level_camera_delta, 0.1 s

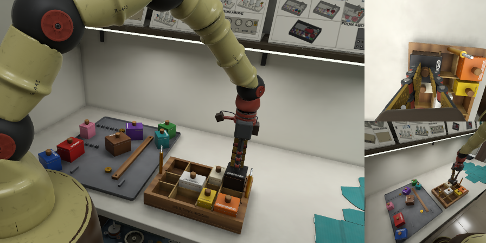R 222 559 814, 0 100 0, -22 0 -98, 19. Base. Camera 1545, 3 45 89, 100 -6 0

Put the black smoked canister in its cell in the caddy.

R500506501500500500481 B500500500
